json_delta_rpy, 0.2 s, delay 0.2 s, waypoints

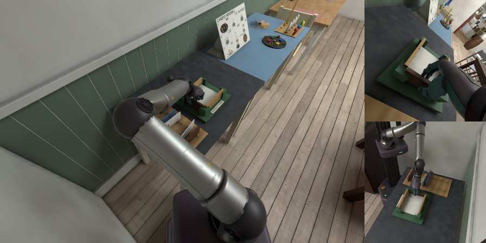R 636 68 66, 3 1 -100, 74 -67 2, 27, tips 15 26 125, 24 68 126, 6 68 126, -10 41 63, -22 40 57. Camera 16 152 731, 58 -2 -81, -4 -100 0

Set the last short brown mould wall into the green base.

{"arm": {"position": {"x": -10.5, "y": 1.2, "z": 41.0}, "thumb": {"thumb_x": -0.3, "thumb_y": -0.9, "thumb_z": 0.1}, "index": {"index_x": 0.0, "index_y": 0.3, "index_z": 0.0}, "middle": {"middle_x": 0.0, "middle_y": 0.1, "middle_z": 0.0}, "ring": {"ring_x": 0.0, "ring_y": 0.2, "ring_z": 2.7}, "little": {"little_x": 1.1, "little_y": -0.3, "little_z": 2.0}}}
